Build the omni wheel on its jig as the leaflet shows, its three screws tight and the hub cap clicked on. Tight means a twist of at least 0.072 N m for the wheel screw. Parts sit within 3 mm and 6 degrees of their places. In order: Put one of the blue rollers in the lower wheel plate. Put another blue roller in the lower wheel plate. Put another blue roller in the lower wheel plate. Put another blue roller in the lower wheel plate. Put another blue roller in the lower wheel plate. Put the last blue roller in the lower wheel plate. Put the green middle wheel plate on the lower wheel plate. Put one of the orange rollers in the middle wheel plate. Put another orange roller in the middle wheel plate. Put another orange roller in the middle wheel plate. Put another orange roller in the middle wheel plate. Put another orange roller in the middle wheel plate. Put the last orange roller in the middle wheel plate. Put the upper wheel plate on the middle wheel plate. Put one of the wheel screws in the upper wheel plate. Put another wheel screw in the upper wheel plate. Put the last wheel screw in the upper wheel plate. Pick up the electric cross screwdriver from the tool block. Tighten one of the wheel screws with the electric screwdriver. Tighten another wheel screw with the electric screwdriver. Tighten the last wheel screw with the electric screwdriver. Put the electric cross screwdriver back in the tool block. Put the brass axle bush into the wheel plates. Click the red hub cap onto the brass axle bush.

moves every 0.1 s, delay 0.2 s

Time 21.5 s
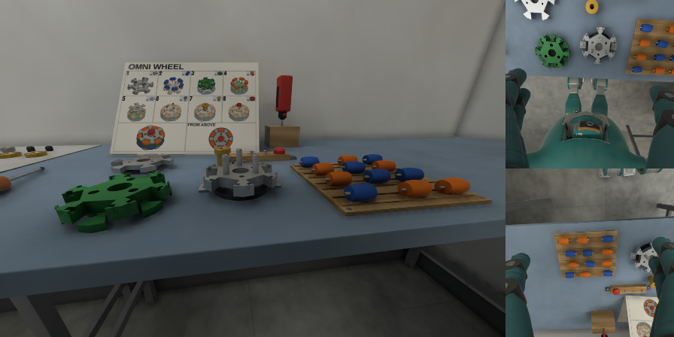C518 R551459283500600500401500486126t500425646i512574647m488574647e615413245 L487446312500600500599500514126t500575645i512426647m488426647e426422286 E492519

hold
R500498500e499496497 L500497500
R500492499e496487490 L500491499e501491498
R500484499501500500500e494476484 L500484498501500500500e501484496
R500478499e492469482 L500477498e502479495
R500473498501500500500e490466481 L500472498501500500500e504475494
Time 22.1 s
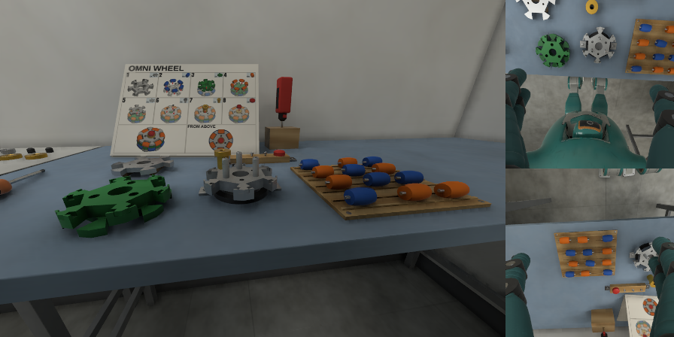C518 R551459282500600500401500486126t500425646i512574647m488574647e614412243 L487445312500600500599500514126t500575645i512426647m488426647e426423286 E492519

R500474499e491467482 L500473499e504476494
R500477499e492469485 L501477499e503477494
R500479499e492469486 L501479499e502478494
R500478499501500500500e491468484 L500478499501500500500e503478493
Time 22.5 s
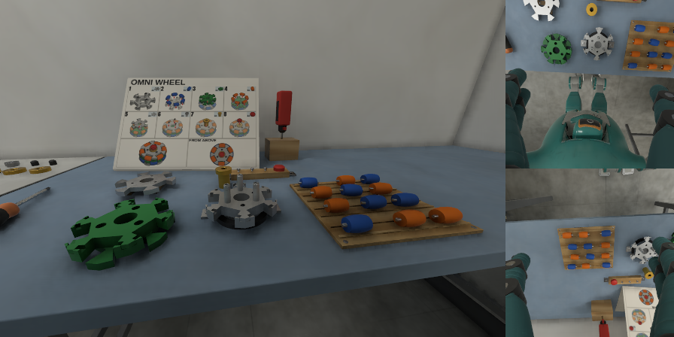C518 R552457280500600502401500487126t500425646i512574647m488574647e610408234 L487444310500600502599500514126t500575645i512426647m488426647e428423282 E492519

R500479499e490468484 L500478499e503478492
R500480499e492470488 L500480499e503478491
R500481500e495472492 L500481500e504479490
R500482501e497474495 L500482501e505479489
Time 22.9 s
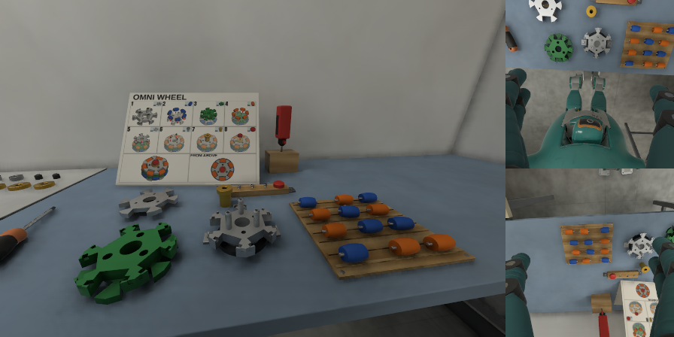C518 R552459278500600502401501487126t500425646i512574647m488574647e606406226 L487445308500600502599500514126t500575645i512426647m488426647e429424277 E492519

R500483501e497476498 L500484501e506481487
R500487502499500500500e496477500 L500489503499500500500e508484487
R500494503498500500500e495481502 L499497504498500500500e508490489
R500501504e496491504 L499505505498500500500
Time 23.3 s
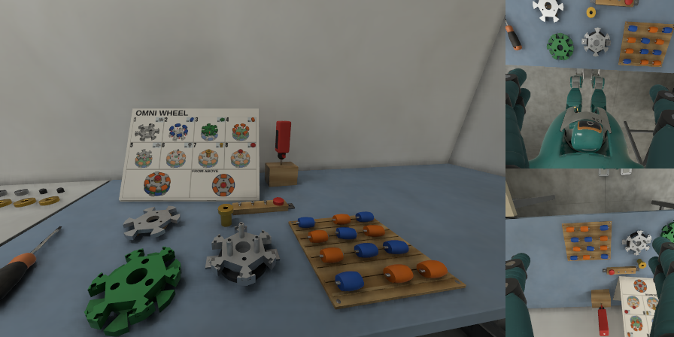C518 R552463277500600502401500486126t500425646i512574647m488574647e604406222 L488450307500600502599500514126t500575645i512426647m488426647e431427271 E492519

R500503504499500500500e499500504 L499506504
R500501502
R500497499
hold
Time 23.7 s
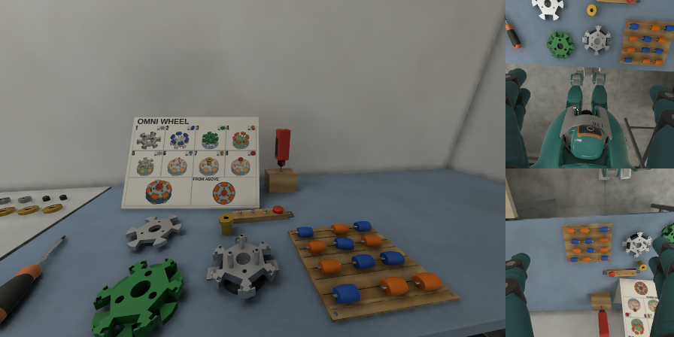C518 R552469279501600499401500487126t500425646i512574647m488574647e602406224 L487456309500600499599500514126t500575645i512426647m488426647e434431269 E492519

B500501501
B499505504
B497511508
B495518513
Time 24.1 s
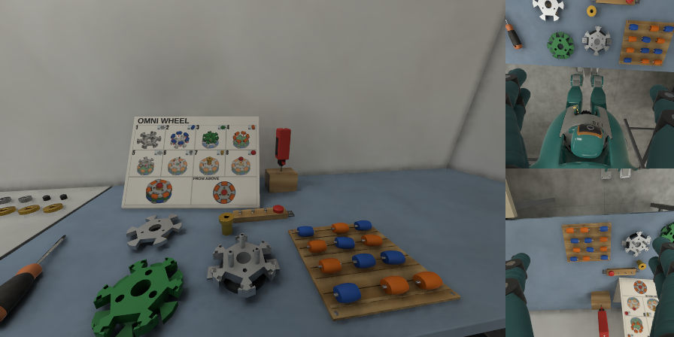C518 R552468278500600500401500487126t500425646i512574647m488574647e602406224 L487455308500600500599500514126t500575645i512426647m488426647e434430269 E492519

B493524518
B491529521
B490532524
B490533525
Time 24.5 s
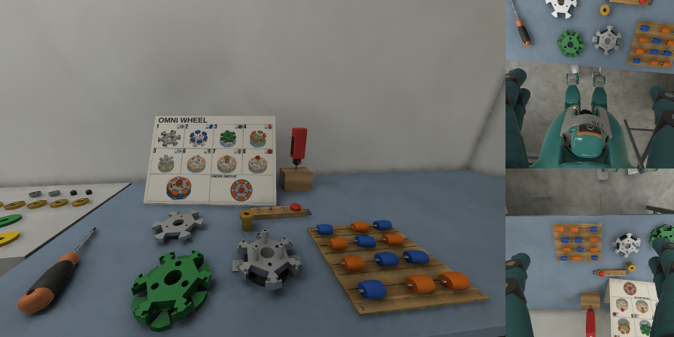C518 R552468278500600500401500487126t500425646i512574647m488574647e604406223 L487455308500600500599500514126t500575645i512426647m488426647e436430270 E492519

B491532525
B491530523
B492527520
B494523517
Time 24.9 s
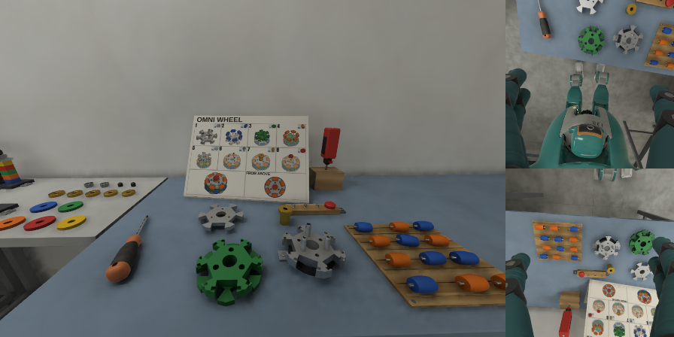C518 R552468278500600500401500487126t500425646i512574647m488574647e604406223 L487455308500600500599500514126t500575645i512426647m488426647e436430270 E492519

B495517513
B497511508
hold
hold
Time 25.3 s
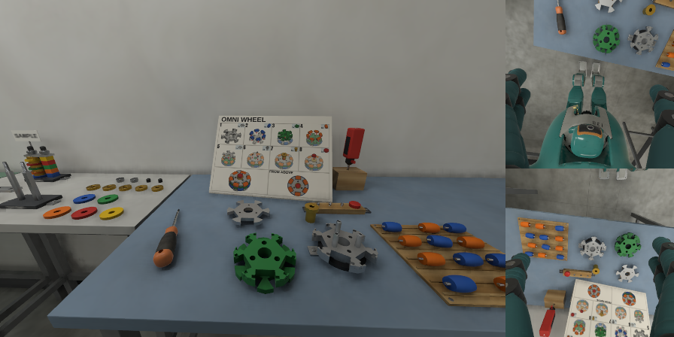C518 R552468278501600500401501487126t500425646i512574647m488574647e603406224 L487455308500600500599500514126t500575645i512426647m488426647e435430269 E492519

L502500501 B500500500
E490502
E464508
E432515
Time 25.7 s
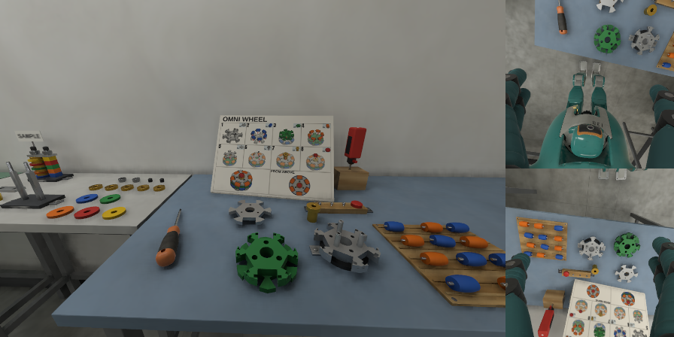C518 R552468279500600500401500486126t500425646i512574647m488574647e602406224 L487455308500600500599500514126t500575645i512426647m488426647e433430268 E492519

E406520
E398522
E411519
E441513
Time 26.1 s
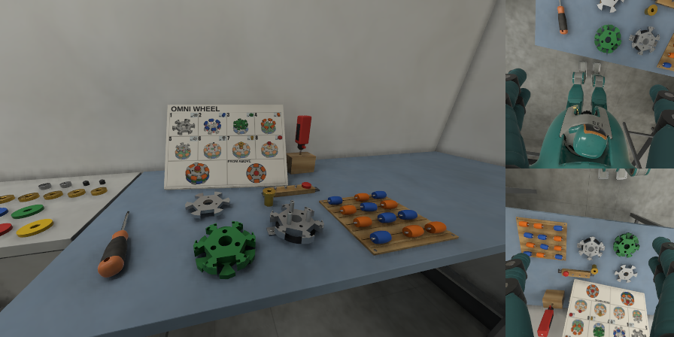C522 R534466292500600500409500458126t500425646i512574647m488574647e599405254 L464453301500600500591500542126t500575645i512426647m488426647e424428248 E475522

hold
hold
hold
hold
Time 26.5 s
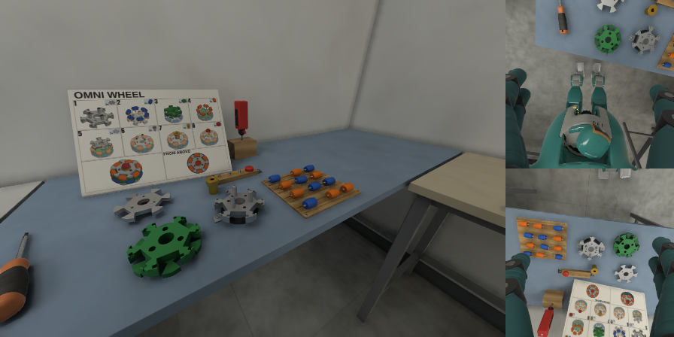C525 R517465299500600500423500437126t500425646i512574647m488574647e588403278 L446452290500600500577500564126t500575645i512426647m488426647e421427228 E460526

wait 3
R500500501
R502500504
R504500509501499502500
R507499514502498503500e509504500
R510499518502498503500e511504499
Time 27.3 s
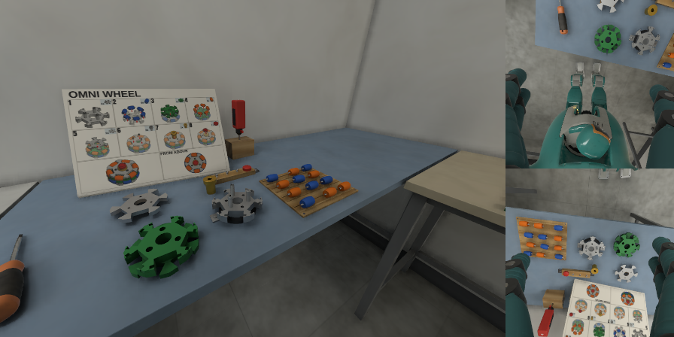C525 R517465299500600500423500436126t500425646i512574647m488574647e588404279 L446452290500600500577500564126t500575645i512426647m488426647e421427228 E460526

R512499521502497504500e513506501
R514501525502496504500e516509503
R517503529503496504500e517511504
R519506531503495504500e519514505
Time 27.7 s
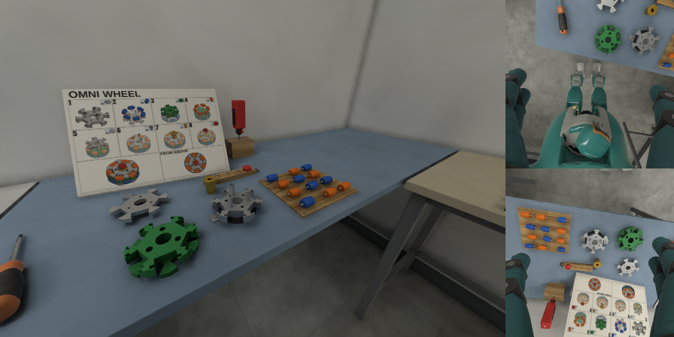C525 R520464307495600503426498433126t500425646i512574647m488574647e594406280 L446452290500600500577500564126t500575645i512426647m488426647e421427227 E460526

R521508532503494504500e521516506
R524512533503493504500e520518507
R524515533504492504500e520519507
R524521532503491503500e518521510
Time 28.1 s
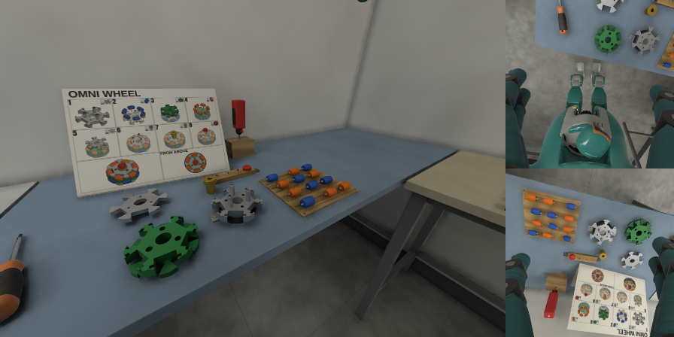C525 R529467321488599506431496428126t500425646i512574647m488574647e602412283 L446452290500600500577500564126t500575645i512426647m488426647e421427228 E460526

R523525531503489502500
R521531530503488501500
R518535527502486500500e512526515
R516538524502485499500e510528517
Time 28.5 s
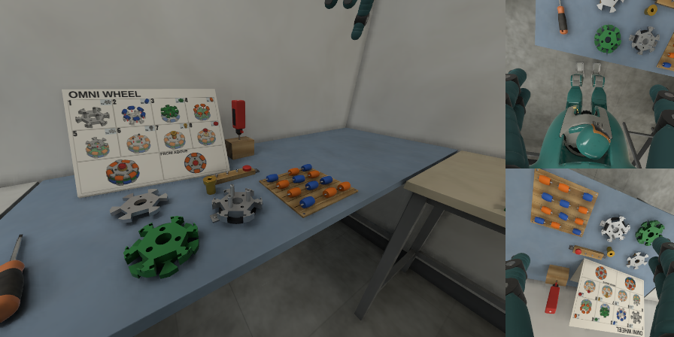C525 R539476335481598507443495418126t500425646i512574647m488574647e610422287 L446452290500600500577500564126t500575645i512426647m488426647e421427227 E460526

R512541521502484498500e506527518
R509543517502482497500e502525518
R505544514501481497500e500524518
R501544511501480497500e496522518
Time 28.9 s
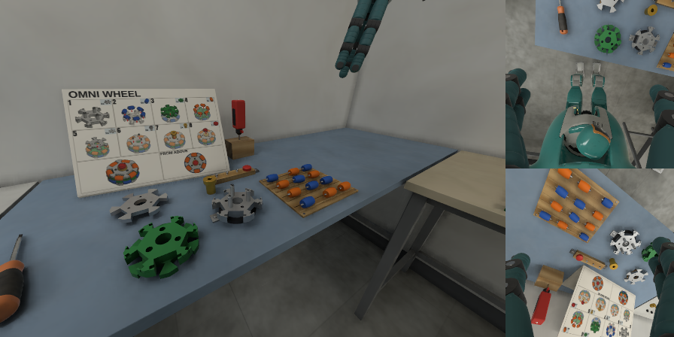C525 R546493346481598506463498407126t500425646i512574647m488574647e614434294 L446452290500600500577500564126t500575645i512426647m488426647e421427227 E460526

R499542508502480496500
R497541506502480495500
R496537504502480495500e491517517
R496535502501480495500e490514515
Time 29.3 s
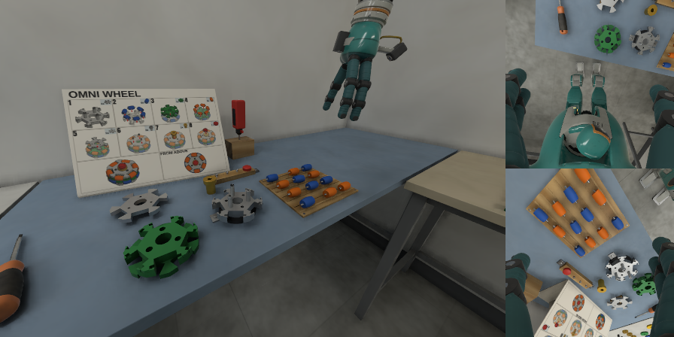C525 R547512351484599501493500400126t500425646i512574647m488574647e613444302 L446452290500600500577500564126t500575645i512426647m488426647e421427228 E460526

R494532502501479495500e488511515
R495529501501481495500e488508513
R495523501502483496500
R497522499501485496500
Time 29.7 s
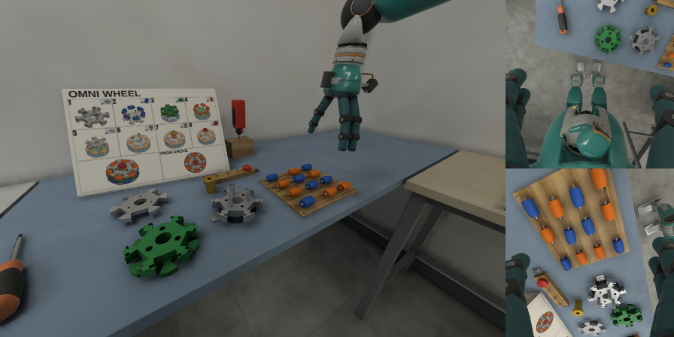C525 R545528352492600499524501403126t500425646i512574647m488574647e608451309 L446452290500600500577500564126t500575645i512426647m488426647e421427228 E460526

R497516500501488497500e492504507
R497512500501490497500e492501506
R498508500501493498500
R499505499500496498500
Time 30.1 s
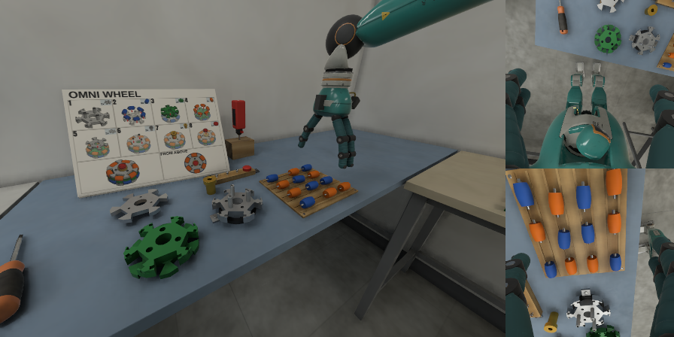C525 R544537352498600500545501411126t500425646i512574647m488574647e604454313 L446452290500600500577500564126t500575645i512426647m488426647e421427227 E460526

R500502500500498499500
R500501500
hold
hold
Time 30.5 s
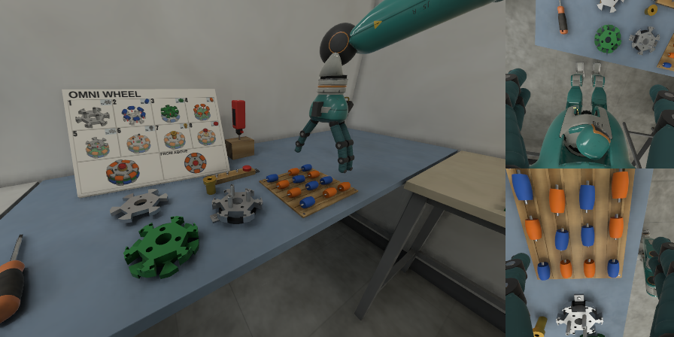C525 R543539352500600500552500415126t500425646i512574647m488574647e602455315 L446452290500600500577500564126t500575645i512426647m488426647e421427227 E460526

hold
R498512500500501500500t500508500i500492500m500492500 L492500487e488495486
R497524500t500512500i500488500m500488500 L485500474e478490470
R496526500500501500500t500511500i500489500m500489500 L481501469e478486464
R497520501500502500500t500508499i500490499m500490499 L483500472e484486467
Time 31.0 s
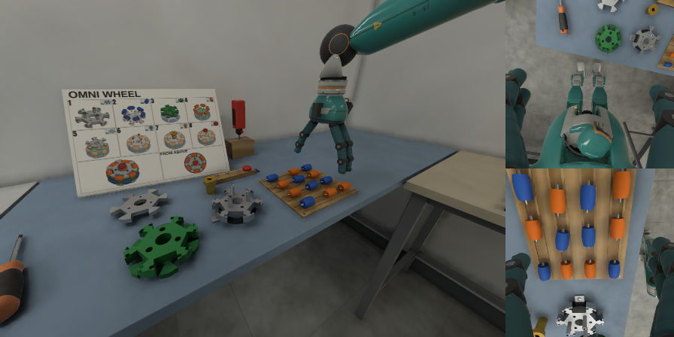C525 R543541352500600500552500414126t500427646i512572647m488572647e602455315 L445452287500600500577500564126t500575645i512426647m488426647e419426225 E460526

R499513500t500507500i500489500m500489500 L490501483e490493479
Rt500506500i500489500m500489500 L497500495
Rt500506500i500488500m500488500
Rt500507500i500489500m500489500 L500500500
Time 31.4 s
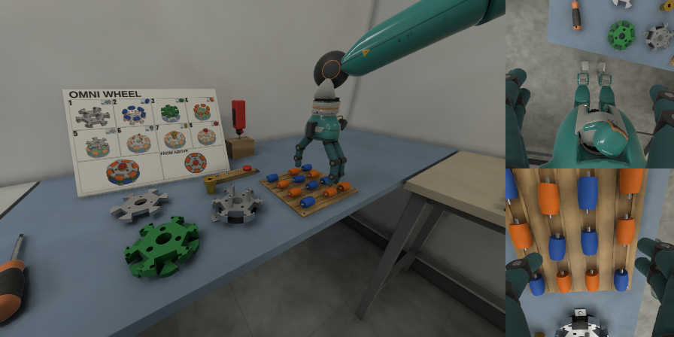C525 R542550352500600500550500413099t500440646i512556647m488556647e600459318 L438452277500600500577500564126t500575645i512426647m488426647e412421212 E460526

Rt500508500i500489500m500489500
Rt500508500i500488500m500488500
Rt500509500i500488500m500488500
Rt500509500i500488500m500488500
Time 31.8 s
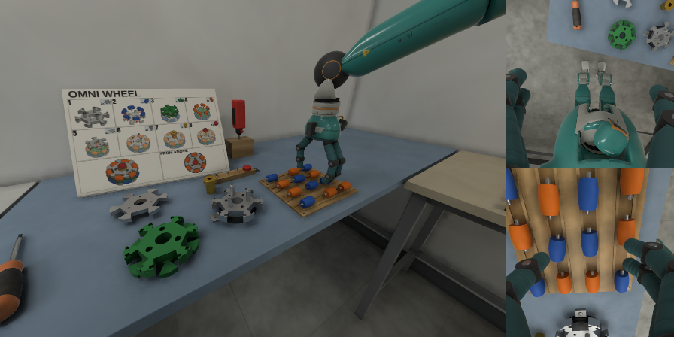C525 R542550352500600500550500414077t500449646i512543647m488543647e599459318 L438452276500600500577500564126t500575645i512426647m488426647e411421212 E460526

Rt500509500i500488500m500488500
Rt500511500i500494500m500494500
Rt500512500i500494500m500494500
Rt500512500
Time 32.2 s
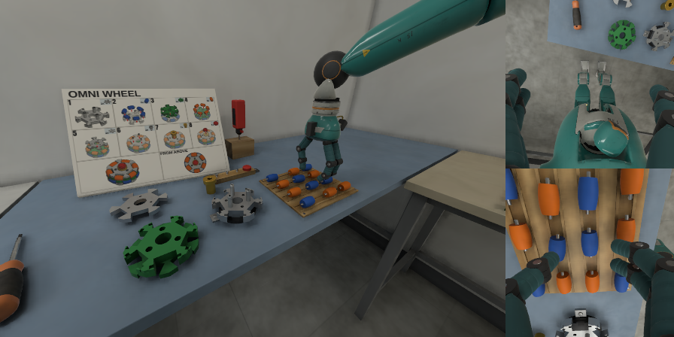C525 R542550352500600500550500414052t500459646i512528647m488528647e600459318 L438452276500600500577500564126t500575645i512426647m488426647e411421212 E460526

Rt500503499i500497499m500497499
Rt500512496i500489497m500489497
R500501500t500503500i500499500m500499500
R500507500t500512497i500493498m500493498 L496500494e497497492
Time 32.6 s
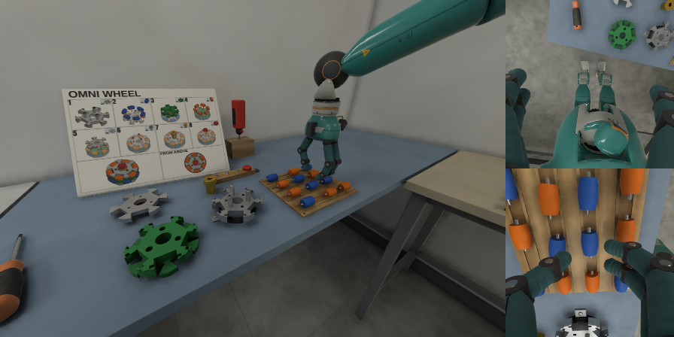C525 R542550352500600500550500414034t500472646i512523647m488523647e600459318 L438452276500600500577500564126t500575645i512426647m488426647e411421212 E460526

R500516500t500500501i500504501m500504501 L490500484e493493480
R499520500t500499501i500504501m500504501 L482500471e489489464
R499518501t500496502 L476500461e485492455
R500513500 L476502463e484500460
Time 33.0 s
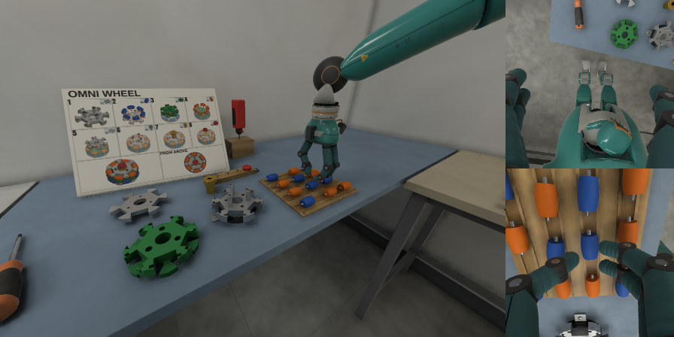C525 R542554352500600500550500414019t500481644i512517645m488517645e599461318 L436452273500600500577500564126t500575645i512426647m488426647e410420208 E460526

R501507500 L482501472
R500504500 L490501484
L497499494
hold
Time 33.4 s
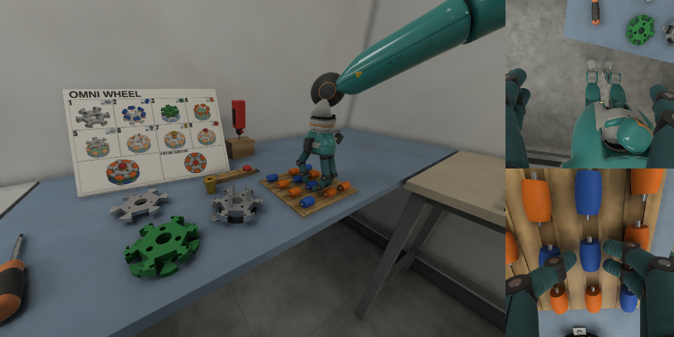C525 R542560352500600500550500414028t500477645i512522646m488522646e597464320 L426453258500600500577500564126t500575645i512426647m488426647e404418191 E460526

hold
Rt500502500i500499500m500499500 L496500495
Rt500505500i500495500m500495500 L492500487
L486500478
